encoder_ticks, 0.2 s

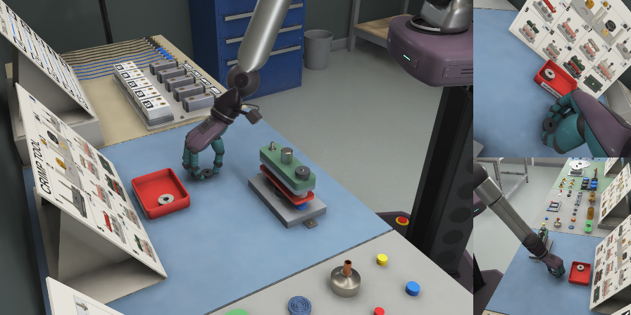R joints 1 68 18 86 17 -9 -41, 631 161 796, 0 0 -100, 91 41 0, 25, tips 15 25 125, 21 64 126, 4 65 125, -12 61 121, -28 60 109. Torso joints 761. Camera 580 995 1401, -2 -83 -56, -100 5 -4
2054,2826,2247,3028,2241,1946,1583,25,15,25,125,21,64,126,4,65,125,-12,61,121,-28,60,109,761

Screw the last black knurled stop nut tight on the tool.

2054,2824,2247,3028,2242,1947,1584,7,17,42,121,21,58,124,4,60,124,-12,59,121,-28,61,109,761
